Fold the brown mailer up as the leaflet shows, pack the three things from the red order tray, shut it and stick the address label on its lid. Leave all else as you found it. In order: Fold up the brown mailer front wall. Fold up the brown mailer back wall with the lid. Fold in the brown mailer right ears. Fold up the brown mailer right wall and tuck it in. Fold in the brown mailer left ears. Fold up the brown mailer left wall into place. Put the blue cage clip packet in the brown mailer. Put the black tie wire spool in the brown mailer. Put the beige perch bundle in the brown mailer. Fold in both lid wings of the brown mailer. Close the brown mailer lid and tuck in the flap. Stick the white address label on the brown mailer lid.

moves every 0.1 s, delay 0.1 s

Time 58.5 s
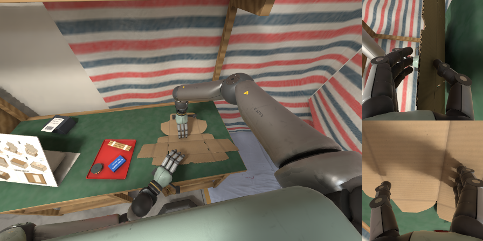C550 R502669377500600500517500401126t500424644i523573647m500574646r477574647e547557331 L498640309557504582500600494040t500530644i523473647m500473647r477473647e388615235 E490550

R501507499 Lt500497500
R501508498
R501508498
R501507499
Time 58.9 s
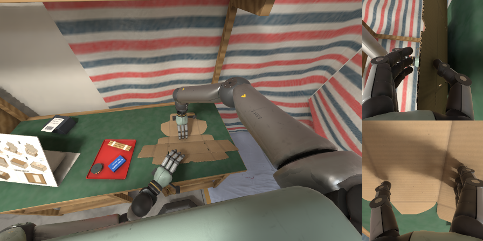C550 R502672377500600499517499401126t500424644i523574646m500574646r477576646e546560331 L498640309557504582500600494040t500530645i523473647m500473647r477473647e388615235 E490550

R501506499r500497501
R501506498 Lt500496500
R501506498r500495502
R500506499
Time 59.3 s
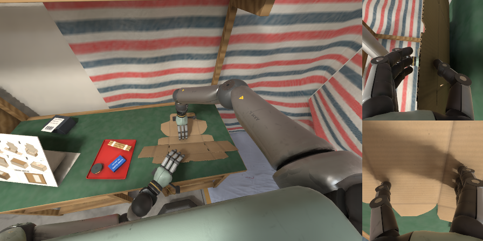C550 R502673377500600498517498401126t500424644i523574646m500575646r477576646e545561330 L498640310557504582500600494040t500530645i523473647m500473647r477473647e388615235 E490550

R500506499r500495502
Rm500498501r500494502
hold
Ri500498501m500497502r500493503 Lt500497499
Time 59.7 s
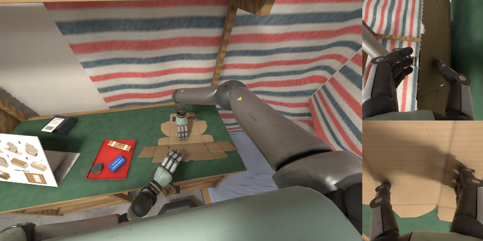C550 R502674377500600498517498401126t500424644i523575646m500575646r477576645e544561330 L498640310557504582500600494039t500529645i523473647m500473647r477473647e388615235 E490550

hold
Rr500493503
R501505499m500496501r500493503
R501506500r500493503 L501499501
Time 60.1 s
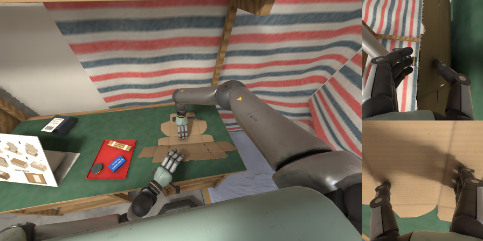C550 R502674377500600498517498401126t500424644i523574647m500575647r477575646e544561330 L498640310557504582500600494039t500529645i523473647m500473647r477473647e388615235 E490550

R501507500 L501494508497502500500
R501507500r500492503 L501487516494504499500
L500481521491503499500t500498499
Ri500497501m500496502r500491503 L500478523488501499500e490483523
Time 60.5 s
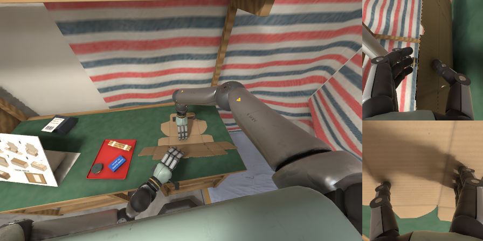C550 R502674377500600497517498401126t500424644i523575646m500575646r477576646e543562330 L498636314560509580501599488038t500529645i523473647m500473647r477473647e384611240 E490550

Rt500501501m500495502 L500478525488500499500
L500479527488500499500t500499500
Rr500490503 L499482530487500500500
R501506500 L498485532487500500500
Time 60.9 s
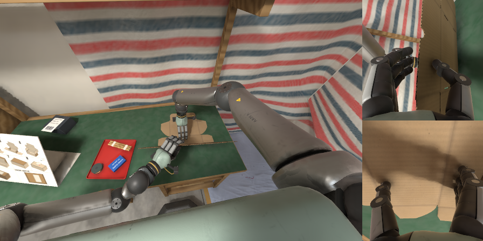C550 R502674377500600498517498401126t500424645i523575646m500575646r477575646e543562330 L498629324560520577503596473039t500529644i523473647m500473647r477473647e382605248 E490550

Ri500497501m500495502 L498486533488500499500
L498488533488500499500e495471532
Rt500502501 L498491532488501499500
L497493532488500499500
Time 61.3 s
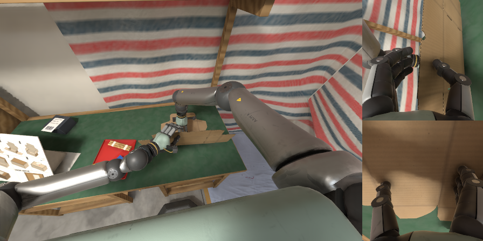C550 R502675377500600498517498401126t500423645i523574646m500575646r477574646e544562330 L497623339561534572504589454040t500530645i523473647m500472647r477472647e379592264 E490550

L498497529489500500500
Rt500503501r500491504 L498497526491500500500
Rm500494502 L499498515494500500500
hold
